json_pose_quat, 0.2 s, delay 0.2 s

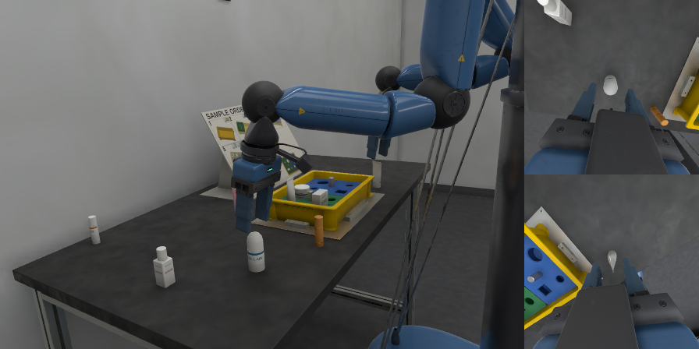R 219 -230 890, 13 -12 -98, -65 -76 0, 41. L 428 341 886, 17 -4 -98, -26 -97 0, 54. Base. Camera 181 1010 1167, 31 -92 -26, -95 -30 -6
{"right": {"position": [0.219, -0.230, 0.890], "rotation": [0.032, 0.934, -0.345, 0.083], "gripper": 0.041}, "left": {"position": [0.428, 0.341, 0.886], "rotation": [0.010, 0.987, -0.132, 0.088], "gripper": 0.054}, "base": [0.000, 0.000, 0.000]}

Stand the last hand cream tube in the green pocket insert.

{"right": {"position": [0.219, -0.229, 0.859], "rotation": [0.032, 0.935, -0.344, 0.083]}, "left": {"position": [0.428, 0.342, 0.886]}}
